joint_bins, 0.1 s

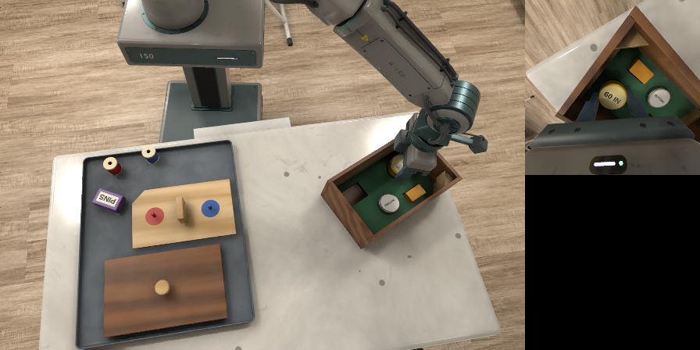R joints -43 59 21 65 -21 59 -13, 445 533 45, 0 0 -100, 98 -19 0, 50. Torso joints 554. Camera 781 224 772, -38 0 -92, -2 100 1

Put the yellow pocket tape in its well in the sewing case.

128 128 128 128 128 127 128 93 128
